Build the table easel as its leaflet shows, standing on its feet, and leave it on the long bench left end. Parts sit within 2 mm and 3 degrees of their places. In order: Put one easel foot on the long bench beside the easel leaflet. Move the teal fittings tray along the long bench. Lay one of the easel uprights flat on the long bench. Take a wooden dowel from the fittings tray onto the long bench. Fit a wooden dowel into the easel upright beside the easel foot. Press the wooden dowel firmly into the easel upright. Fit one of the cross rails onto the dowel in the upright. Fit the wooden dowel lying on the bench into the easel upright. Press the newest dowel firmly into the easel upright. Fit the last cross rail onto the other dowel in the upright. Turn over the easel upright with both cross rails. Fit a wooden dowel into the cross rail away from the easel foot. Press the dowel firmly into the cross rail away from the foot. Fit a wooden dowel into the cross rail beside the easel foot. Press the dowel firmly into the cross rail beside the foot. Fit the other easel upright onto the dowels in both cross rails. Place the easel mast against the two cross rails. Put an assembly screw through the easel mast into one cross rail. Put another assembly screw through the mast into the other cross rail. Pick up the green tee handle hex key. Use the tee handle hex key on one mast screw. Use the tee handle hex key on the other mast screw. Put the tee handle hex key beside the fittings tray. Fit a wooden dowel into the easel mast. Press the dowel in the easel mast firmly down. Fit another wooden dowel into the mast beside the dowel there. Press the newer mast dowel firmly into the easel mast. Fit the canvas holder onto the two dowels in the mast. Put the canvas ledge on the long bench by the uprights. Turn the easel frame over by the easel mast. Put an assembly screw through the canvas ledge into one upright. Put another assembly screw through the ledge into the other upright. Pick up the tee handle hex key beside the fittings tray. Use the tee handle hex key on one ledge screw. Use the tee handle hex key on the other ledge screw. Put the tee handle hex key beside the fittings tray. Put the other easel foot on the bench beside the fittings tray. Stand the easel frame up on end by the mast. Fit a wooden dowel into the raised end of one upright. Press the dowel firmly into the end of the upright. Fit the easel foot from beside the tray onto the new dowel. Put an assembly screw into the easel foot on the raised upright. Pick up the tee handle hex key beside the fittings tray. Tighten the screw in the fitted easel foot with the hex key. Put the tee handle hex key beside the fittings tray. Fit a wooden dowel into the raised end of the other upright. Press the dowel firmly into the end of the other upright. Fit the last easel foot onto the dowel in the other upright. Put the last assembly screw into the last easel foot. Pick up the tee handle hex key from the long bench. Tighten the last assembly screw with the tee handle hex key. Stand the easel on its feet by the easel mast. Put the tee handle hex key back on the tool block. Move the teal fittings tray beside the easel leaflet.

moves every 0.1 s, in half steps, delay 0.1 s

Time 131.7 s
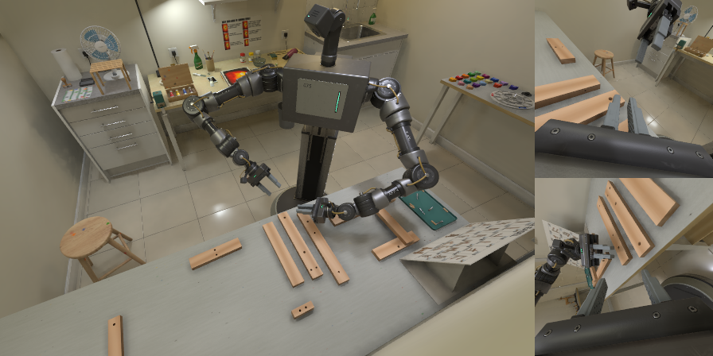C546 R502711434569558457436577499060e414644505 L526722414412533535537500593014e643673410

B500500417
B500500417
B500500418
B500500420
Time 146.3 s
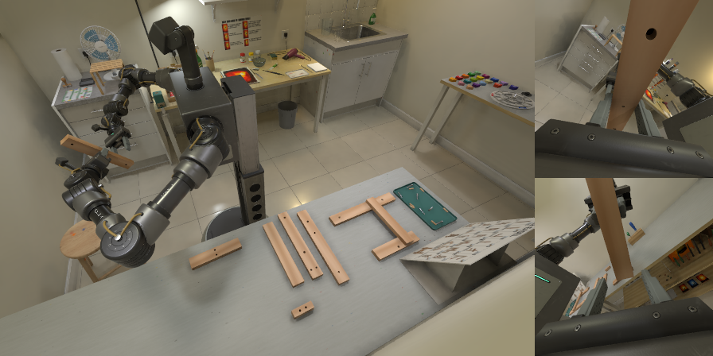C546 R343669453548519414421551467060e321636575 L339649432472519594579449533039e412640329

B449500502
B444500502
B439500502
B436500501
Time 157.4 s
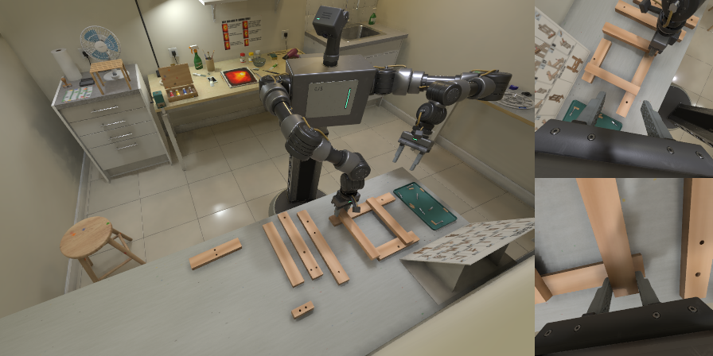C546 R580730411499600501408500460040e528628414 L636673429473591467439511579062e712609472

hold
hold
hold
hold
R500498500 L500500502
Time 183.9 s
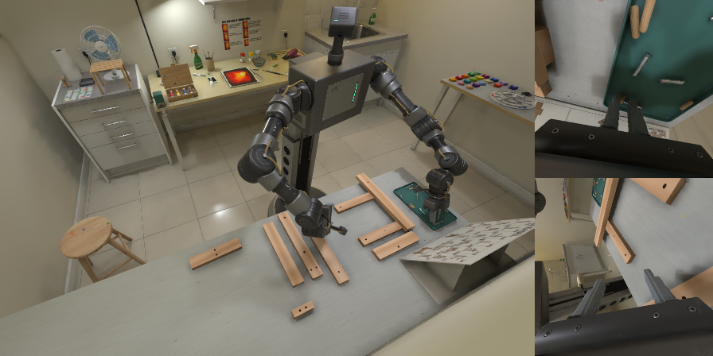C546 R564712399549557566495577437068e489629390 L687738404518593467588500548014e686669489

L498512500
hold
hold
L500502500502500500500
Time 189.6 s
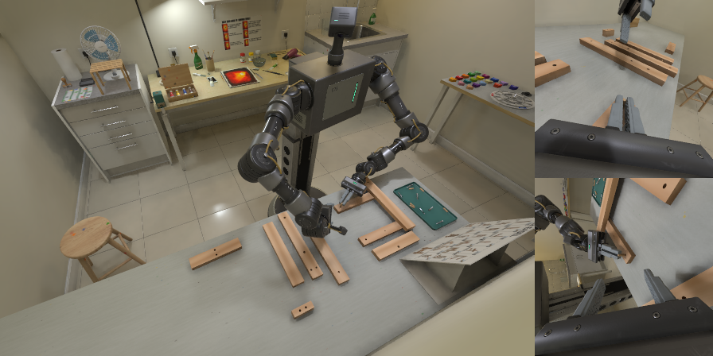C546 R564712399549557566495577436068e489629390 L584731425439540432426500567006e682684499

L500512502
L500512502
L500512502
L502516502
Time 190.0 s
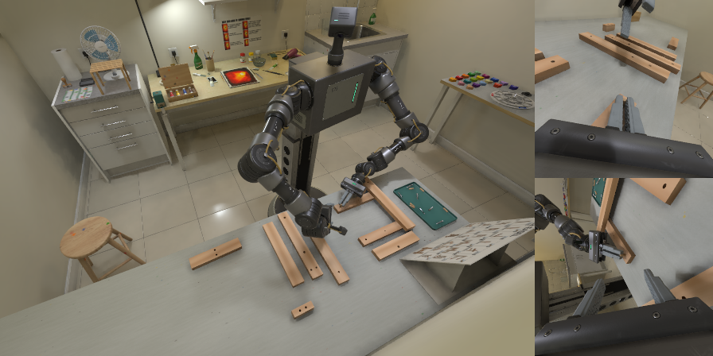C546 R564712399549558566495577436068e489629390 L584733425440542432425500567006e681684498

L502518500
hold
L502512500
L500508502
L500502502
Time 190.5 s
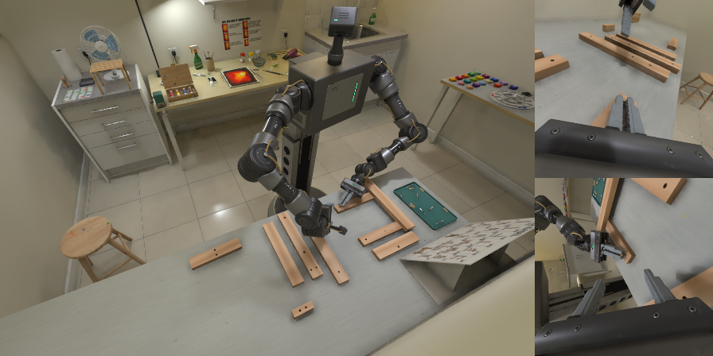C546 R564712399549558565495577436068e489629390 L584734425439541432426500567006e681685499

hold
hold
hold
L500502502500502500514
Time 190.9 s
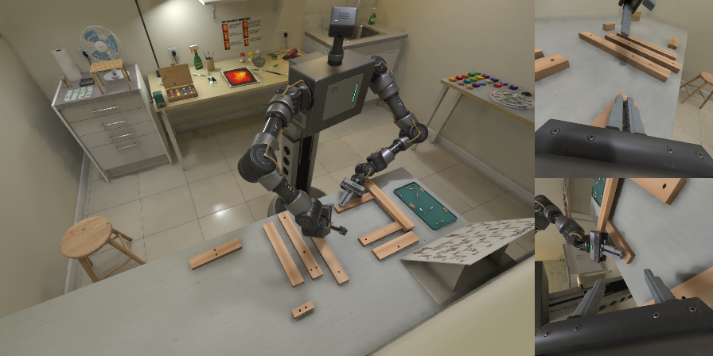C546 R564712399549557566495577437068e489629390 L584734425440542432425500567006e681684498

L500502502500502500508
hold
hold
hold
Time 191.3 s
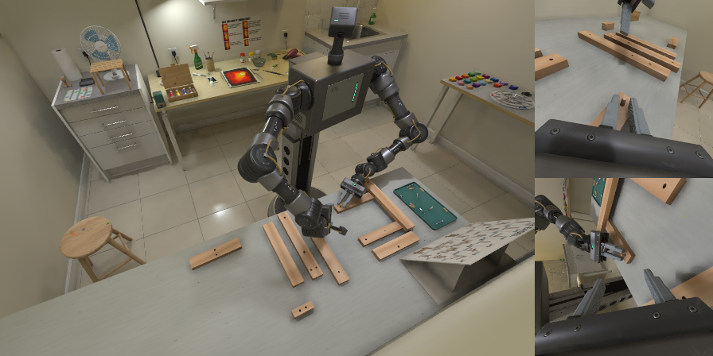C546 R564712399549557566495577437068e489629390 L584734425439542433426500567014e681684498

hold
L500494500
L500488500
L502480498
L503474496498500502500
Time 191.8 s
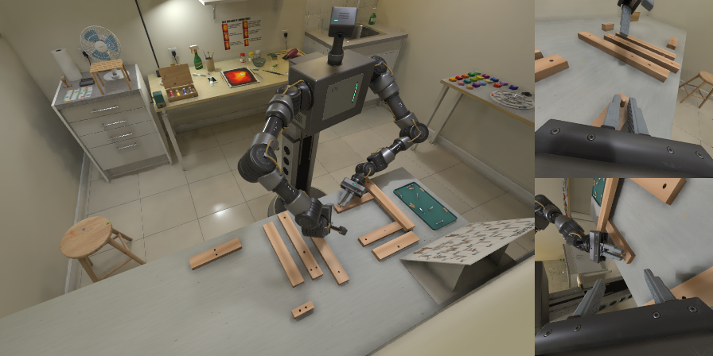C546 R564712399549557566495577437068e489629390 L584732425439542433426500567014e682683498

L504478491493500507500
L503492484488500512500
L503506484488498510500
L502516490
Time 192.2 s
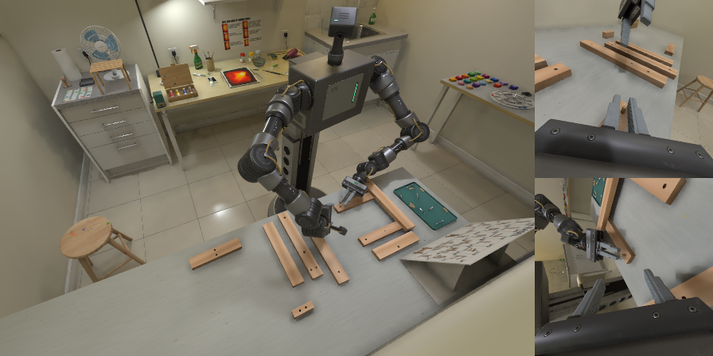C546 R564712399549557566495577437068e489629390 L585730423437535431426500567014e681685500

L501522496497500504500
L502530500
L502536500
L502534500
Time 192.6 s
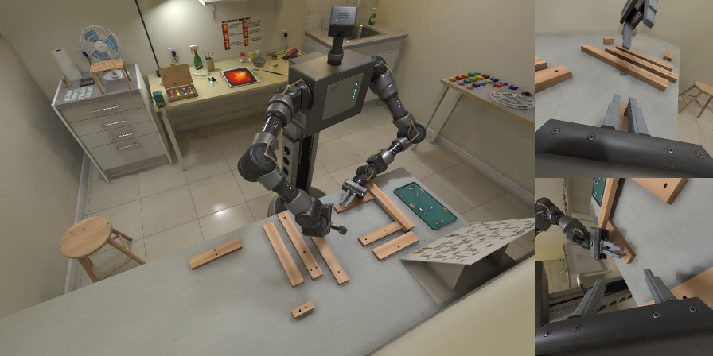C546 R564712399549558565495577436068e489629390 L585731422436530429426499567014e680687501

L502532500
hold
L502520500e500494490
L502504500
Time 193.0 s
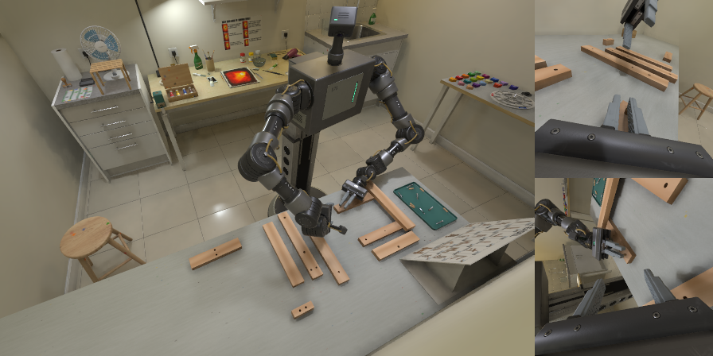C546 R564712400549558565495577436068e489629390 L585732422436529429426499567014e680688501

L502490500
L502480498503500494500
L502478500
L500488502
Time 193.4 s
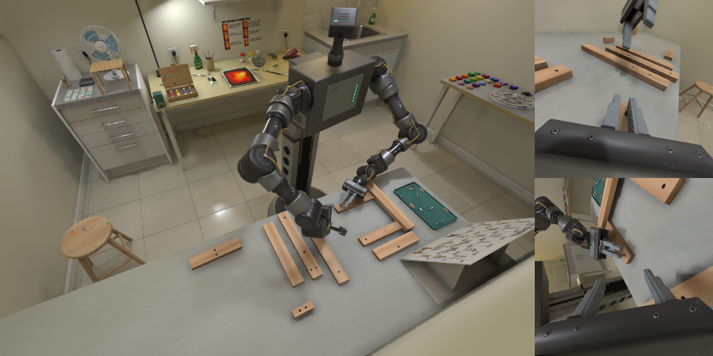C546 R564712399549557566495577437068e489629390 L585730422437532430426500567014e681685499

hold
hold
hold
hold
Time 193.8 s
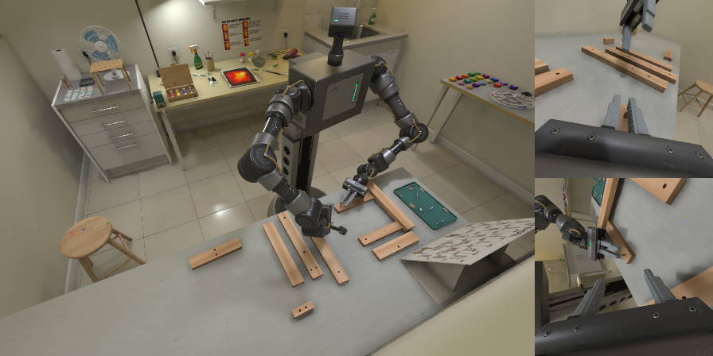C546 R564712399549557566495577437068e489629390 L585729422437533430426500567014e681685499

hold
L502500500
L502500500
hold
hold
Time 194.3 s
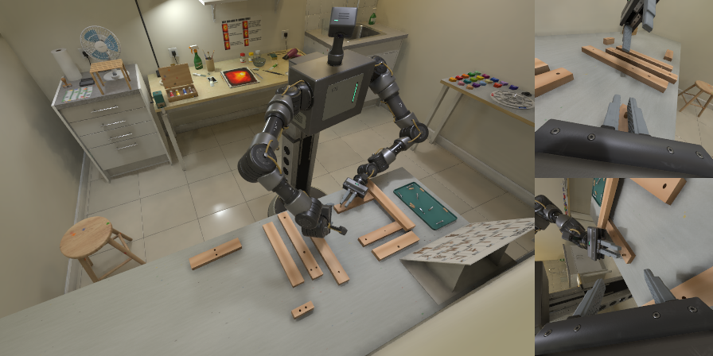C546 R564712399549557566495577437068e489629390 L585729422437533430426500567014e682684499

R505500485500508500500 L502460500500500500503
R510500465500518500500 L504424501502498500500
R518502432500534500500 L519414505509490506500
R525504405500548500500 L543434512520480512494
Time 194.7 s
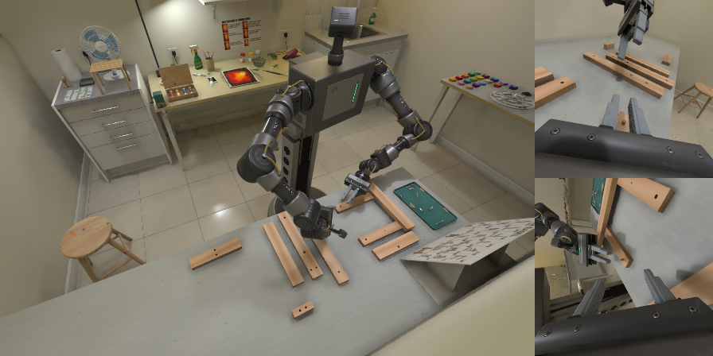C546 R566712392556557560487577438068e487631391 L587717422438534429424497565017e686679498

R528502389498554498500 L572462517533466518500
R528500391498554498500 L596490521544454524500e553470536
R524500413498544500500 L607504525550448527500e555464536
R516500442500530500500 L609506528552446530500e554452530
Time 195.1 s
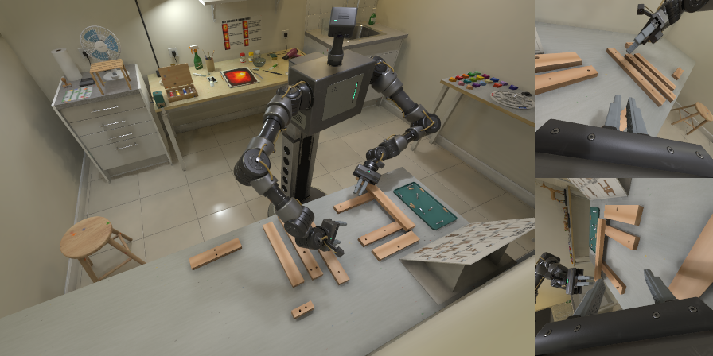C546 R571712372573557537467577445068e484636392 L604713426453546425412470537011e696673504

R507500471 L607506529552446530500e551438521
R502500490500506500500 L607506529552446528500
L606506531554446528500
L604508533554446528500
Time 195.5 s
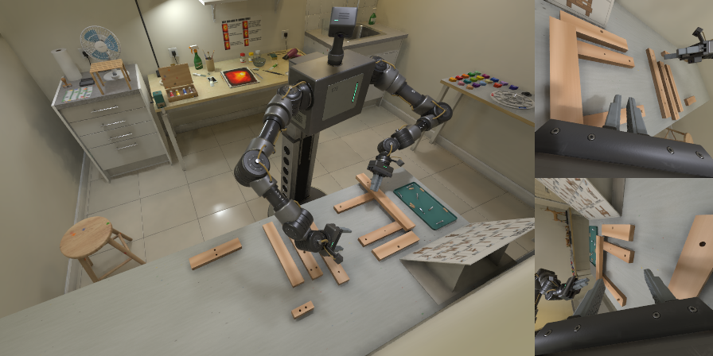C546 R572712368575557532464577448068e484637392 L622714432467561428414449496011e704663508

L605510535554446528500
L607510535554446528500e530412505
L605510535554448528500
L605508537556446528500
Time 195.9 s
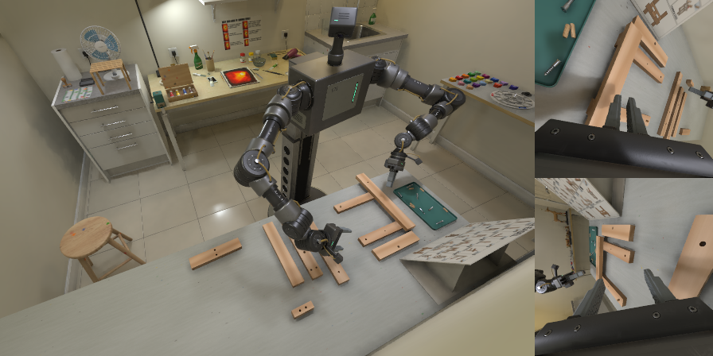C546 R572712368575557532464577448068e484637393 L642715439477579443435444449011e711647509

L605506539556446528500
L603504539554446528500
L600506540554448528500
R500500500 L597506540554448528500
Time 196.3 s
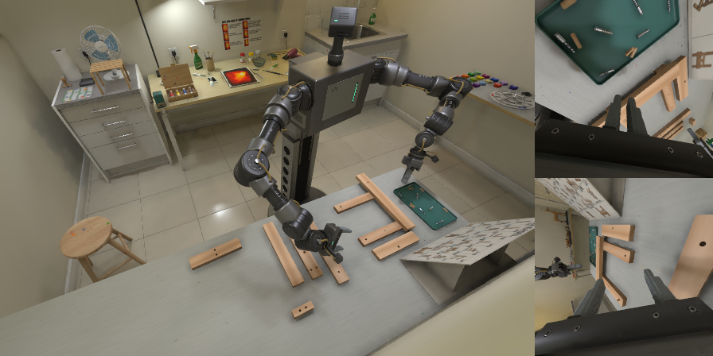C546 R572712368575557532464577448068e484637393 L665716447476592469476463410011e716635516

L591502539552450528500e506476509
L585506535548452527500
L568530526539462521500
L547562521528472515500
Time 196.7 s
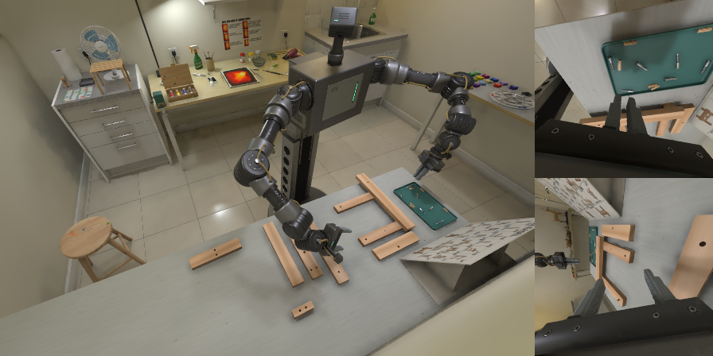C546 R572712368575557532464577448068e484637393 L682719454466593489511493401011e717633518

L527580511515486507500
L513580504506494501500
L504562503
L500540500
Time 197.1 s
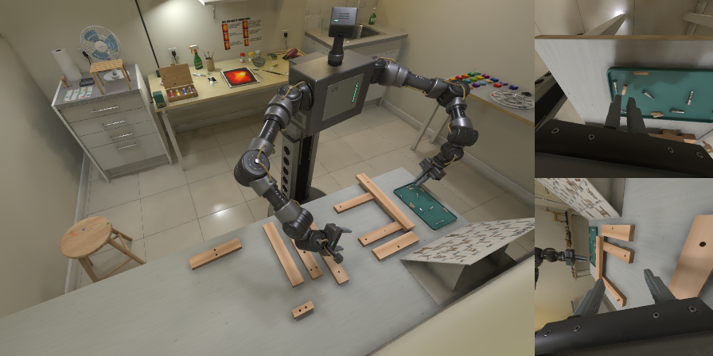C546 R572712368575557532464577448068e484637393 L685734456463593494518501402011e715642515

L498518500
hold
L500500500500500500500
hold
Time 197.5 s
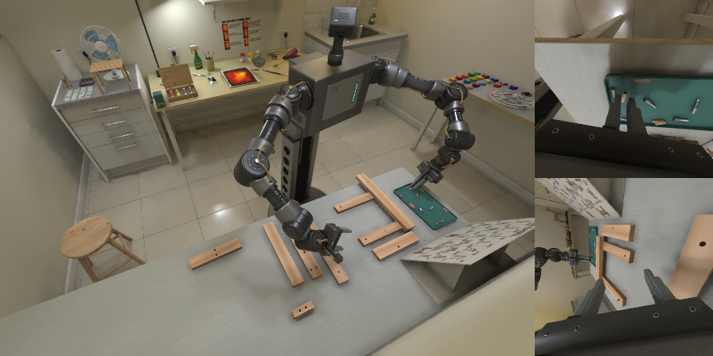C546 R572712368575557532464577448068e484637393 L685736455463593494518500402011e714643515

hold
L498504500
L496508499
L494514499
L496516499
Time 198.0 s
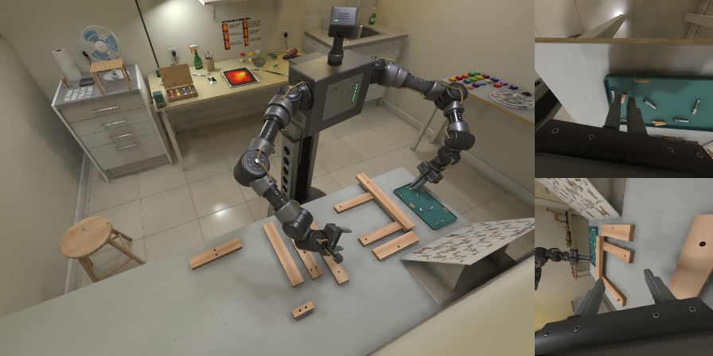C546 R572712368575557532464577448068e484637393 L685737455463593494518500402011e714644514

L498514500
L500508500
L502504500
hold
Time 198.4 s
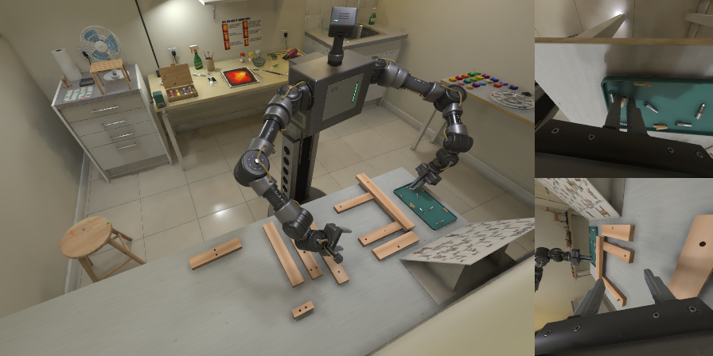C546 R572712368575557532464577448068e484637393 L684739455463593494518500402011e714645514

hold
hold
L500500500500500500489
hold
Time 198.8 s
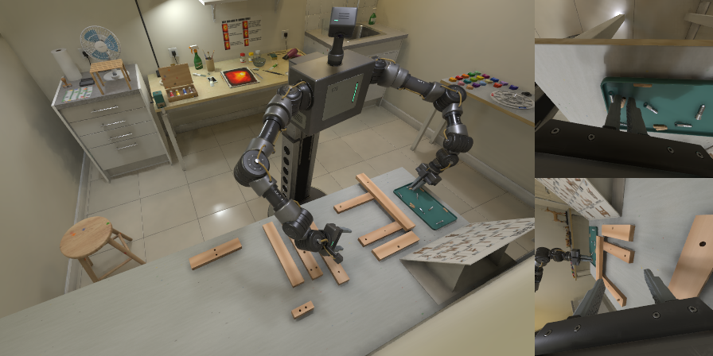C546 R572712368575557532464577448068e484637393 L685739455463593494518500402011e714645514

hold
hold
hold
hold
L500494502
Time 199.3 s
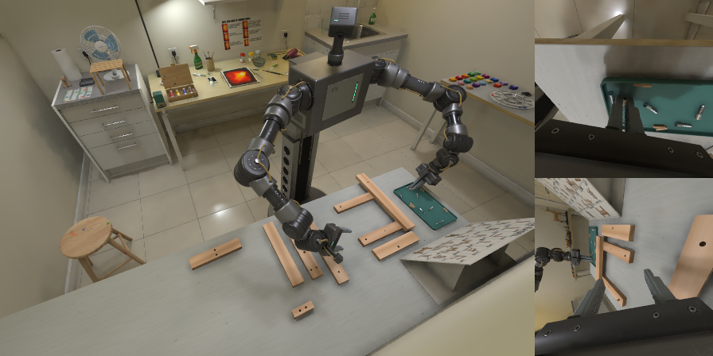C546 R572712368575557532464577448068e484637393 L685739455463593494518500402006e714645514

L500482502
L500460500
L500434498e512456512
L495416495498502500500e513448508
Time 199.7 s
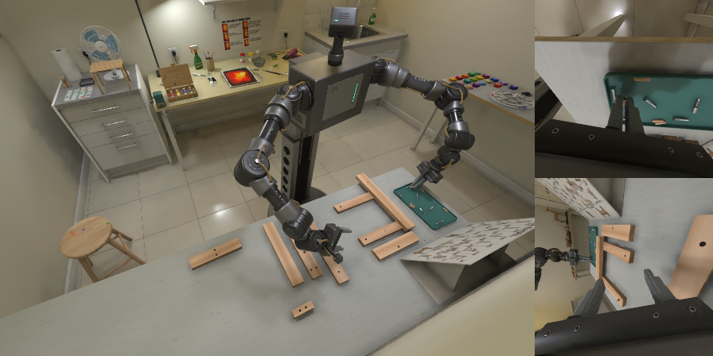C546 R572712368575557532464577448068e484637393 L685732455463593493518500402006e715641515

L486408489493508495500e511444506
L467426470482520487500
L442460447470536476500
L426486428459546470500
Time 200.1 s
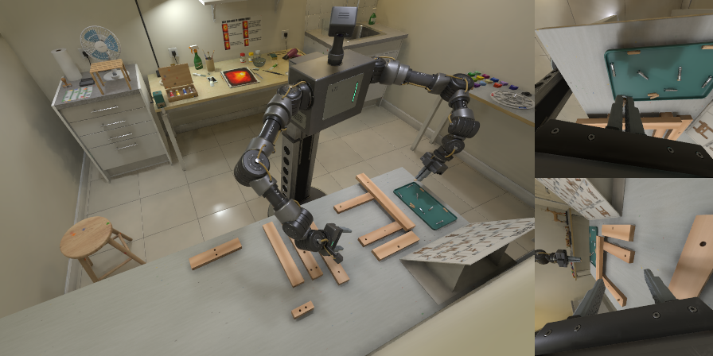C546 R572712368575557532464577447068e484637393 L680719451469594489509491401006e716633516

L417496418453552467500
L417498416453552467500
L415496420453552465500e468510441
L413496419451552465500e464512441
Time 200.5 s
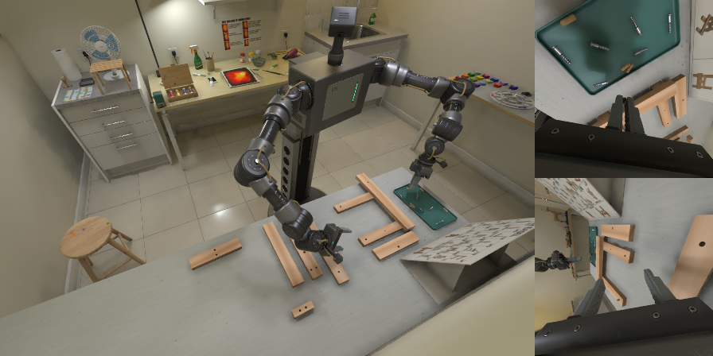C546 R572712368575557532464577448068e484637393 L662718433484592466464462415006e710634503

L411494417451552465500
L410496415451552465500
L411496419451552467500
L411496419451552467500e462540463
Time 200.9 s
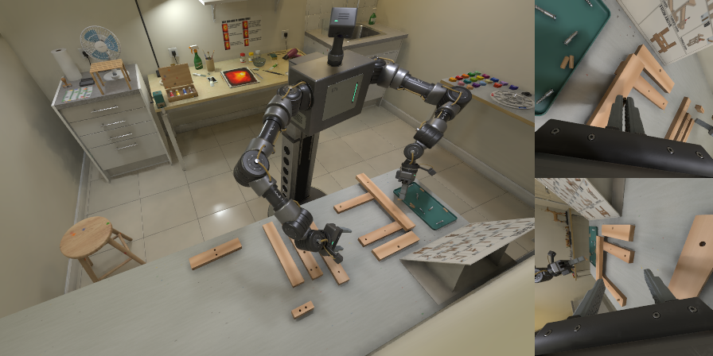C546 R572712368575557532464577448068e484637393 L647717419488582445432453444006e704637494

L409494417451554465500e456536460
L407494416451554465500e450538459
L405494418451552467500e448538460
L407494420451552467500e441534457
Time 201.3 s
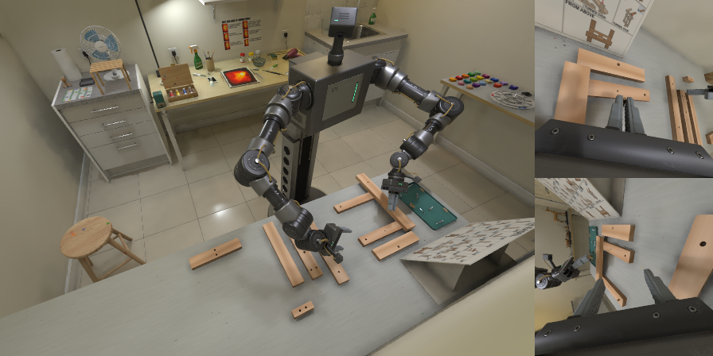C546 R572712368575557532464577447068e484637393 L628716402481565426409461488006e695644485

L408494423449554465500e437528456
L415496432453550467500e434526458
L421500441457546470500e434524462
L435522454465536478500
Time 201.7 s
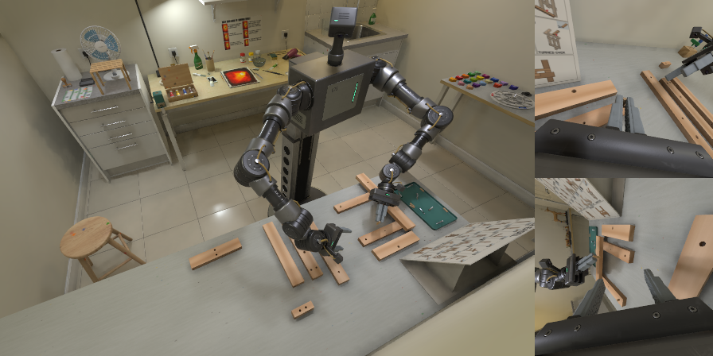C546 R572712368575557532464577448068e484637393 L609715386465544417407488534006e679651474

L455560470476526486500
L476580486487514492500e454582508
L495570495e471572517
L504548501
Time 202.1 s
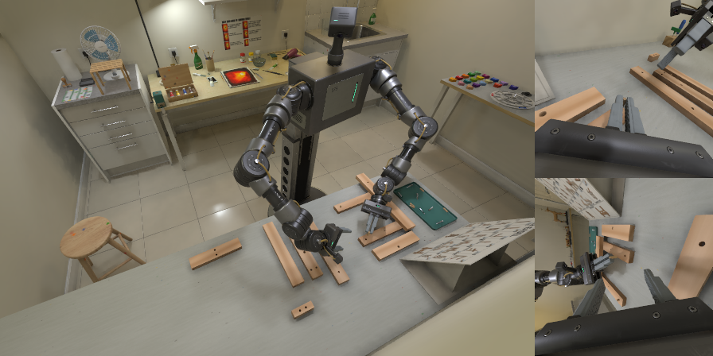C546 R572712368575557532464577448068e484637393 L602727382458538418411500546006e669664474

L504530501
L500518500
L500508500
hold
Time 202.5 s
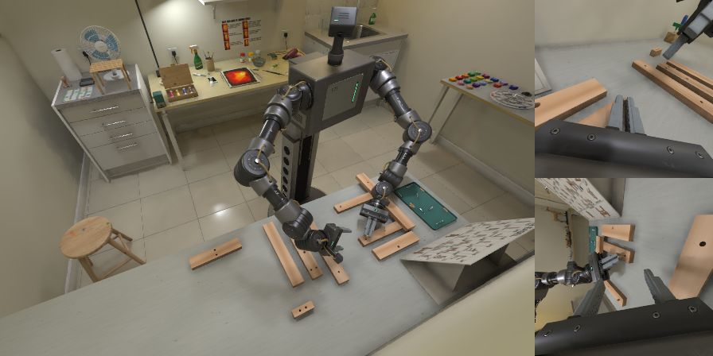C546 R572712368575557532464577448068e484637393 L602731382458538418411500546006e668667475

hold
hold
L502502498504500499500
L505504497509500495500
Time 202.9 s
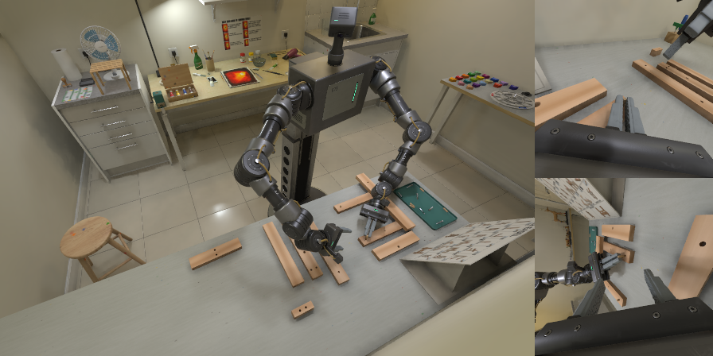C546 R572712368575557532464577448068e484637393 L602731382458538418411500546006e668667475

L503506496509500497500
L500508500
L500512502
L500512502
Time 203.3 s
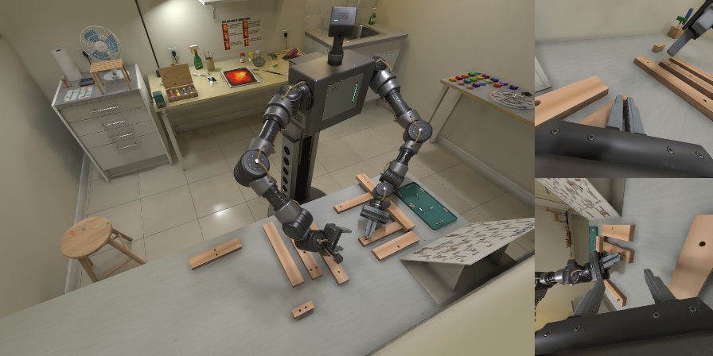C546 R572712368575557532464577448068e484637393 L603733381458542420411499546006e667666474

L502514500
L502516500
hold
L502510500
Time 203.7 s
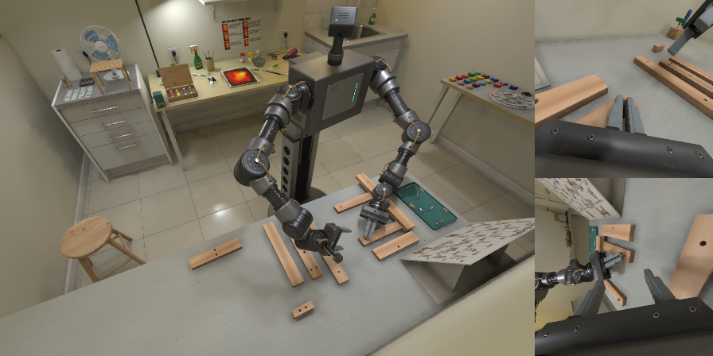C546 R572712369575557532464577447068e484637393 L603734381458541419411499546006e666667475

L502506500
L502502500
L502500502
hold
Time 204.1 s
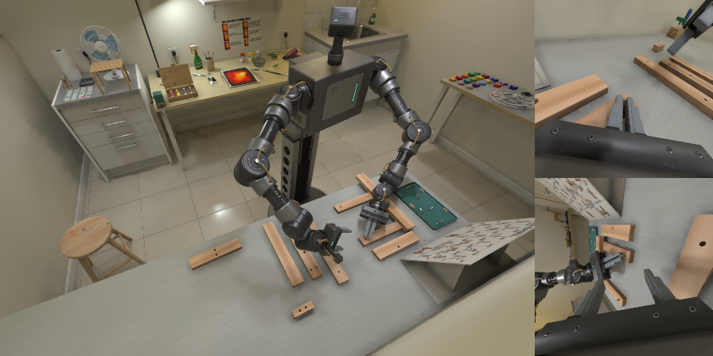C546 R572712368575557532464577448068e484637393 L603734381458542419411499546006e667667475

hold
L502500500500500498514
L502500500500500498508
hold
hold
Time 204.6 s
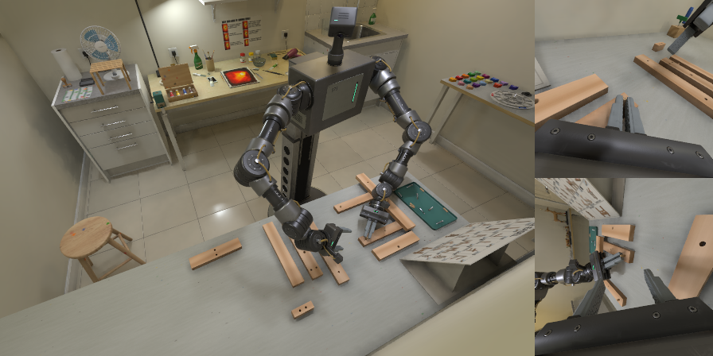C546 R572712368575557532464577448068e484637393 L603734382458542420411499546017e667666474

hold
hold
hold
hold
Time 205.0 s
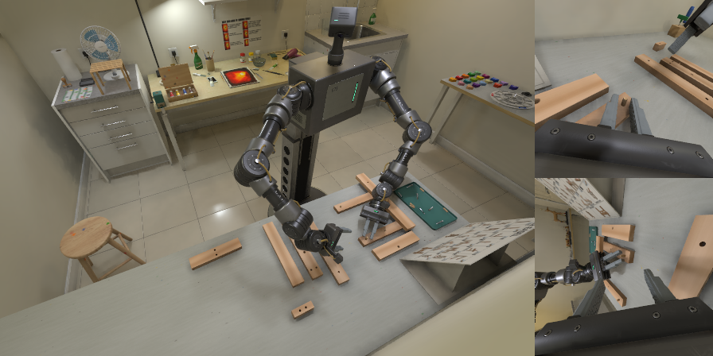C546 R572712368575557532464577448068e484637393 L603734382459543420411499546014e667666474

hold
L500492500
L500484500
L503476496498500502500
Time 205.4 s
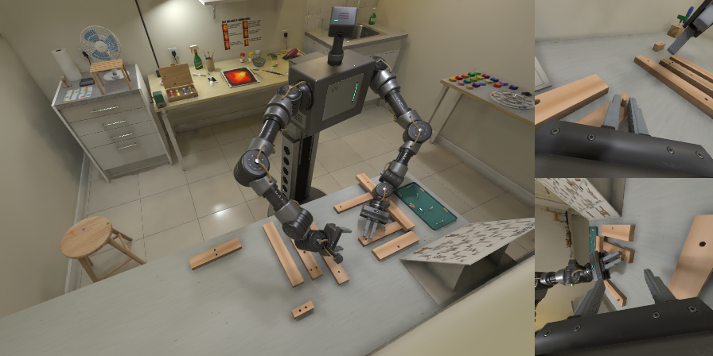C546 R572712368575557532464577448068e484637393 L603732381459542419411499546014e668665474

L503476494495500503500
L506486487489500506500
L507498481484500507500
L506514487489500506500
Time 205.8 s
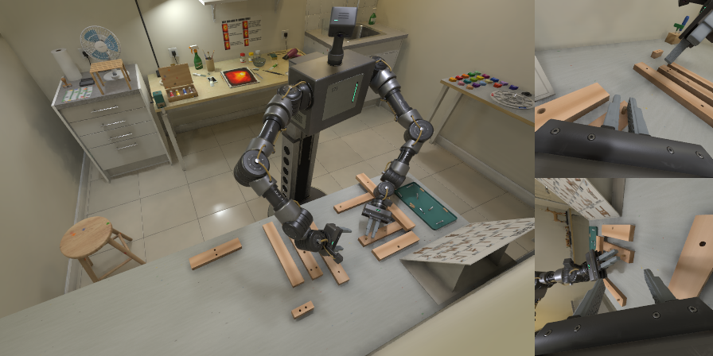C546 R572712368575557532464577448068e484637393 L604729380457537418411499546014e668665474

L503520492
L502526500498500502500
L502534502
L502534502
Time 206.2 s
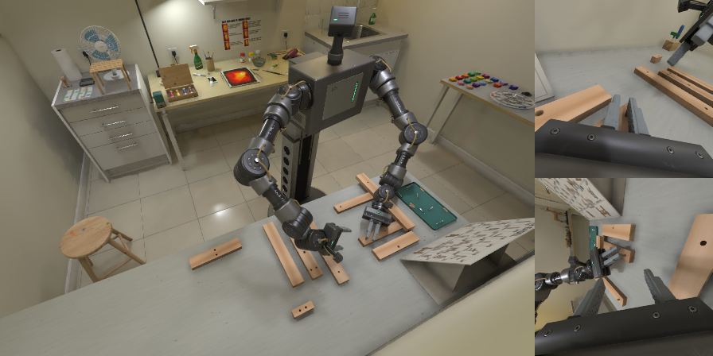C546 R572712369575557532464577447068e484637393 L604731378456531416411499546014e665670476

L502534502
hold
L502526502
L502510500
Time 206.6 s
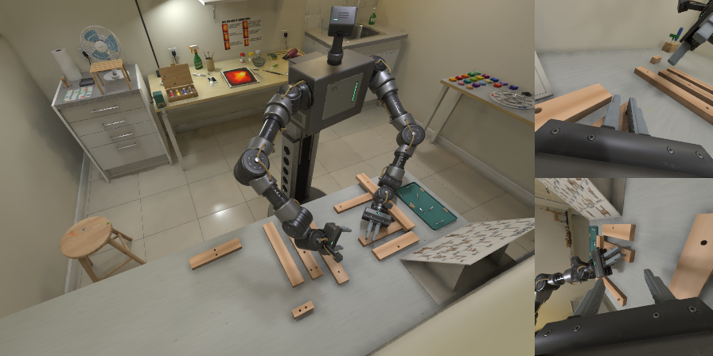C546 R572712369575557532464577447068e484637393 L604732378456529415411498546014e664673477

L502494500
L502482500
L500474500
hold
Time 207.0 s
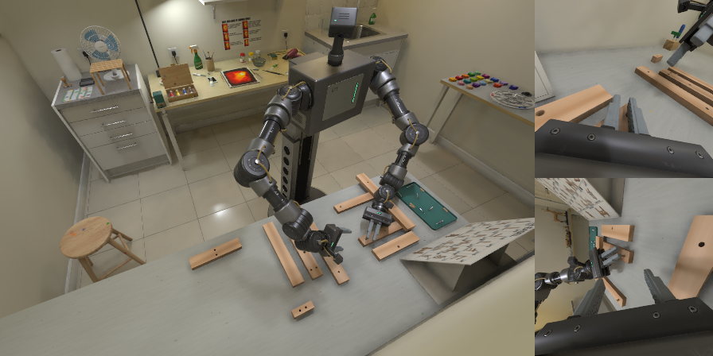C546 R572713368575557532464577448068e484637393 L605730378456532416411499546014e666670476

L500492502
hold
hold
hold
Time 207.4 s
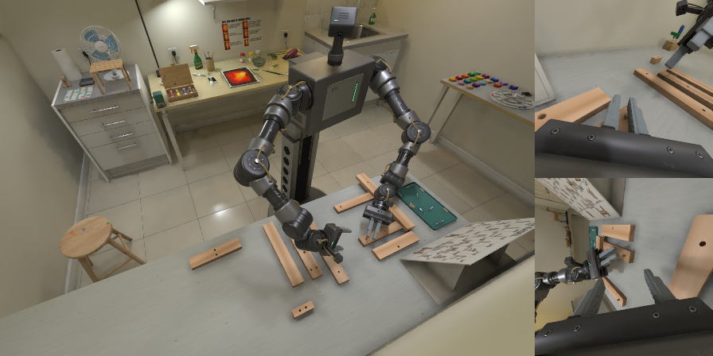C546 R572712368575557532464577448068e484637393 L604728378457533416411499546014e667668476

R497502504499502506505 L500476502
R493506507496504513500 L500456502
R483510513493510525500 L500460500
R476516520494514535497
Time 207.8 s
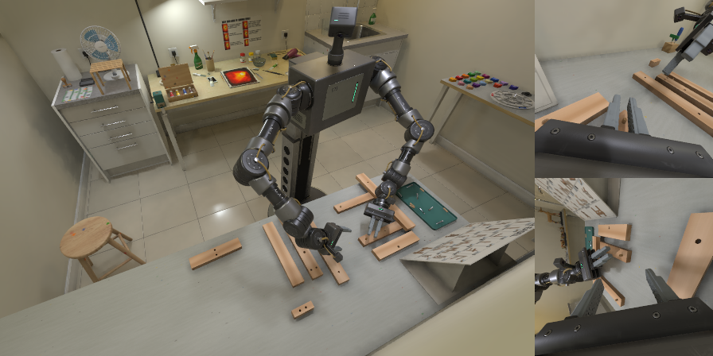C546 R571713369571564528456572447073e483634393 L604722378457533416411499546014e670664475

R472520521492516545500
R468520523489516549500
R466520522489516549500
R464520522489518549500e524466488
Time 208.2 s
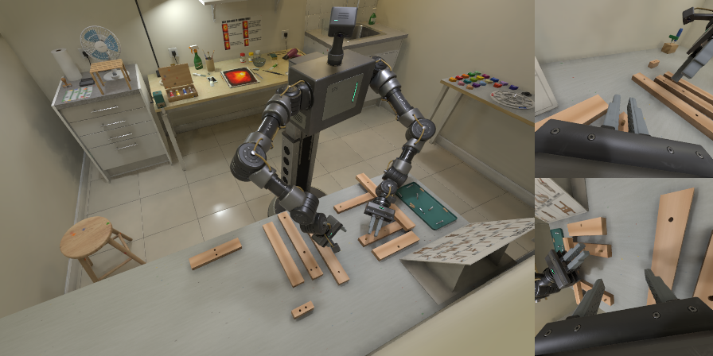C546 R565717373553583518433554449070e482630393 L604722378457533416411499546014e670664475

R466518522491518549500
R465518526491518551500
R465518524491516549500
R466518522490514545500
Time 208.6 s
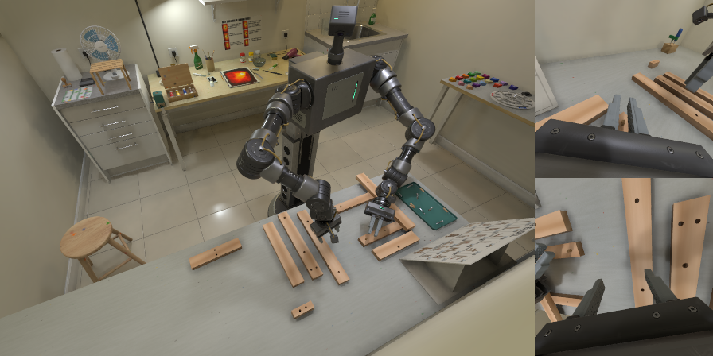C546 R558721378525597507414525456070e488624390 L604722378457533416411499546014e670664475

R472530519491512537500
R479544517495510528500
R486548510497506518500
R493542505
